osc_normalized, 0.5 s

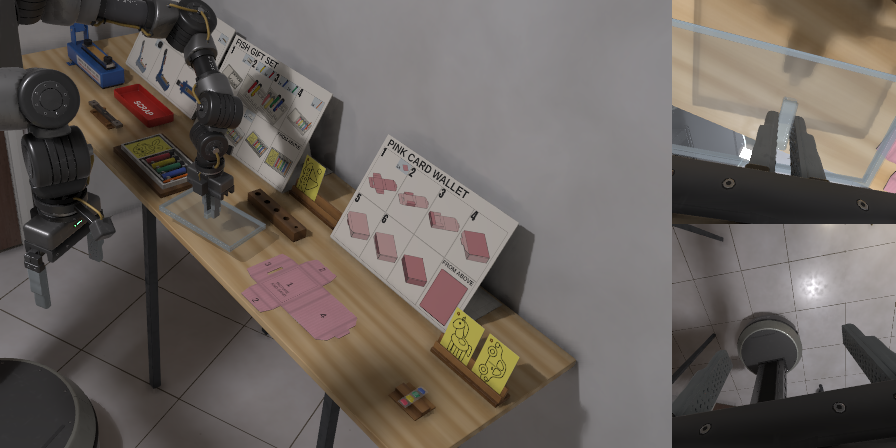R 578 -258 431, 0 0 -100, 0 -100 0, 110. L 436 412 73, 2 7 -100, 97 -23 0, 13. Base. Camera 1199 -946 1226, -25 76 -60, 91 39 11

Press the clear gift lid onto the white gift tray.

[0.000, 0.000, 0.000, 0.000, 0.000, 0.000, -1.00, -0.459, 0.318, 0.047, -0.045, -0.039, -0.101, 1.00, 0.000, 0.000, 0.000]
